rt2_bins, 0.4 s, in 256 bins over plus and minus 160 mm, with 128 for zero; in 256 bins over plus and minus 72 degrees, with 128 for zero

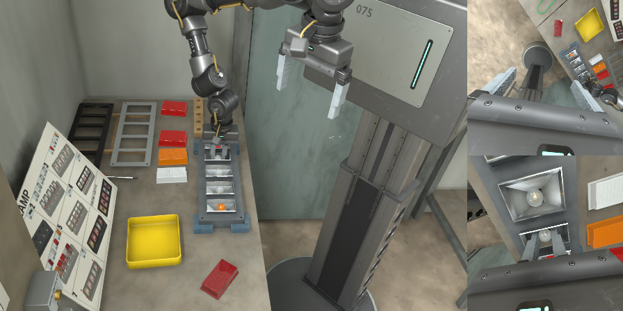R 163 -418 47, 5 -1 -100, 76 -65 5, 23. L 315 -39 541, 0 0 -100, 0 -100 0, 110. Base. Camera 890 315 967, -55 -51 -66, -71 70 6

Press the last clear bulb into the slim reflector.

0 128 128 127 128 128 128 167 128 128 128 128 128 128 0 128 128 128
